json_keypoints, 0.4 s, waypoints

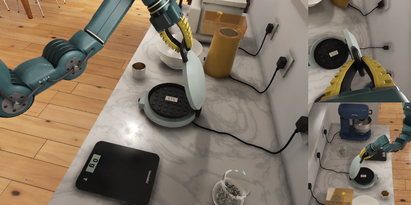R 338 -391 289, 1 -63 -77, 1 -77 63, 11. Base. Camera -256 -422 622, 70 13 -70, 25 -97 6
{"arm": {"points": [337.1, -314.6, 381.9, 338.1, -378.8, 279.4, 338.4, -402.6, 298.9]}, "base": [0.0, 0.0, 0.000]}

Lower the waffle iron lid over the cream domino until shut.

{"arm": {"points": [336.8, -261.1, 353.3, 337.5, -333.8, 256.6, 337.9, -355.0, 277.0]}, "base": [-0.2, 0.0, 0.000]}
